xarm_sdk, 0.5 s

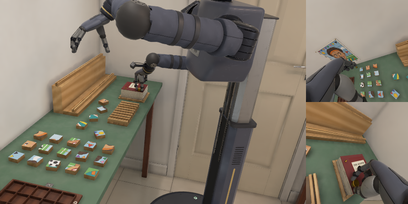R 263 -444 857, 0 0 -100, 32 -95 0, 2, tips 5 32 125, 26 54 124, 7 45 70, -10 42 62, -21 40 56. L 508 -29 1182, 0 0 -100, -100 0 0, 96, tips 15 12 123, 21 -106 124, 4 -106 125, -13 -107 122, -28 -104 102. Base. Camera 466 1025 1470, -17 -89 -42, -98 15 8
right.set_servo_cartesian([263.3, -443.8, 856.6, 179.9, 0.1, 18.7])
right.set_gripper_position(19)
right.move_thumb(4.6, 32.4, 124.9)
right.move_index(26.3, 54.2, 124.3)
right.move_middle(6.7, 44.8, 69.8)
right.move_ring(-9.8, 42.0, 62.0)
right.move_little(-21.1, 40.3, 56.2)
left.set_servo_cartesian([507.6, -29.1, 1182.4, 180.0, 0.0, -90.0])
left.set_gripper_position(850)
left.move_thumb(15.0, 12.0, 123.1)
left.move_index(21.1, -105.6, 124.2)
left.move_middle(4.0, -106.2, 125.3)
left.move_ring(-12.6, -106.9, 121.5)
left.move_little(-28.2, -104.4, 102.2)
base.move(0.0, 0.0, 0.0)

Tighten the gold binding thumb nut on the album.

right.set_servo_cartesian([264.0, -444.9, 856.6, 179.9, 0.1, 18.7])
right.set_gripper_position(0)
right.move_thumb(17.9, 37.5, 122.8)
right.move_index(17.1, 53.9, 122.2)
right.move_ring(-9.9, 42.0, 61.7)
right.move_little(-21.1, 40.3, 55.7)
left.set_servo_cartesian([507.8, -29.5, 1182.3, 180.0, 0.0, -90.0])
base.move(0.0, -0.1, 0.0)
